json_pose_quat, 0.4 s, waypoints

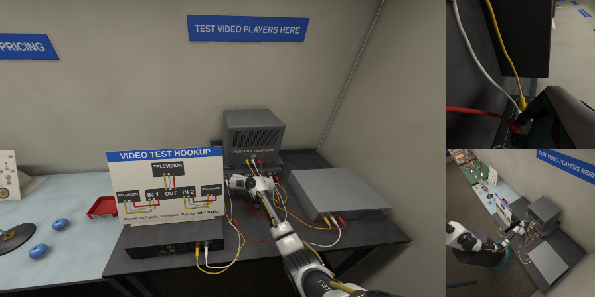R 615 -312 51, 73 -18 -66, 32 94 10, 1, tips 14 35 125, 17 56 127, 7 45 66, -10 42 58, -21 40 53. Base. Head -21 32. Camera 87 -37 688, 77 -31 -56, -37 -93 1
{"arm": {"position": [0.615, -0.312, 0.051], "rotation": [0.409, 0.171, 0.896, -0.022], "gripper": 0.001, "thumb": [0.014, 0.035, 0.125], "index": [0.017, 0.056, 0.127], "middle": [0.007, 0.045, 0.066], "ring": [-0.010, 0.042, 0.058], "little": [-0.021, 0.040, 0.053]}, "base": [0.000, 0.000, 0.000], "head": [-0.374, 0.565]}

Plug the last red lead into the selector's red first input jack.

{"arm": {"position": [0.621, -0.314, 0.052], "rotation": [0.410, 0.171, 0.896, -0.022], "gripper": 0.000, "thumb": [0.016, 0.045, 0.122], "index": [0.018, 0.045, 0.123], "middle": [0.007, 0.045, 0.065], "little": [-0.021, 0.041, 0.052]}}
